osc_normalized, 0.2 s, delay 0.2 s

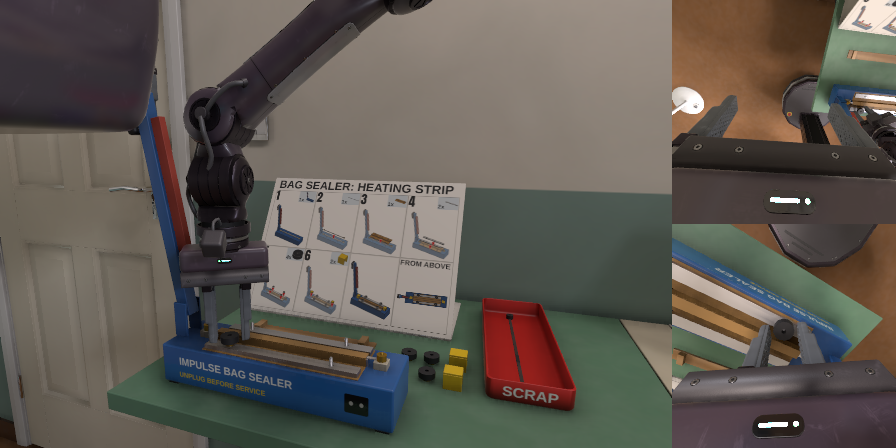R 336 -24 88, 0 0 -100, -53 85 0, 32. L 494 289 402, 0 0 -100, 0 -100 0, 110. Base. Camera -130 -349 341, 92 33 -18, 34 -94 0

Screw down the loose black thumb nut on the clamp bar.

[-0.010, -0.002, -0.008, 0.000, 0.000, 0.000, 0.50, 0.000, 0.000, 0.000, 0.000, 0.000, 0.000, -1.00, 0.000, 0.000, 0.000]
